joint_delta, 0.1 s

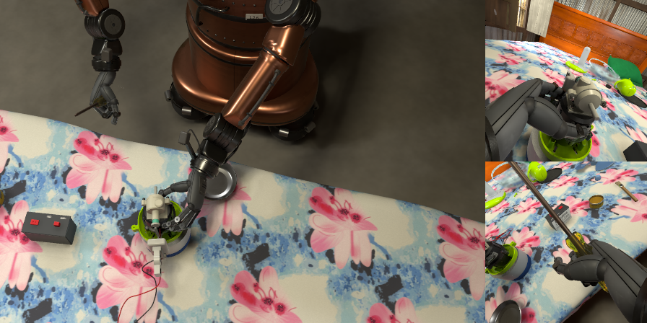R joints 28 59 16 105 0 -27 49, 587 -169 152, 47 72 -50, 56 -69 -46, 0, tips 29 46 96, 17 34 55, 5 33 55, -7 29 51. L joints 10 103 35 34 -31 -20 44, 773 -6 138, 55 -76 -34, -81 -59 -1, 56, tips 12 -3 104, 17 -71 106, 4 -72 105, -11 -74 102. Torso joints 8. Camera 1172 264 1273, -44 -11 -89, -25 97 1

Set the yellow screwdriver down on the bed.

R556576531481401335507500t500502500i501503495m500502494r500504497 L500500500501500500500485t503467495i499520497m500511498r500505500
